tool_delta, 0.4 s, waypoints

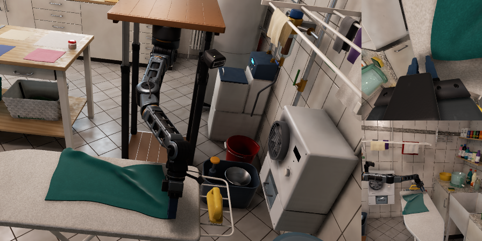R 61 843 672, -3 86 -52, -2 52 86, 22. Camera 1769, 6 55 83, 99 -11 0

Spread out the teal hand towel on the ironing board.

R513523445486495476485
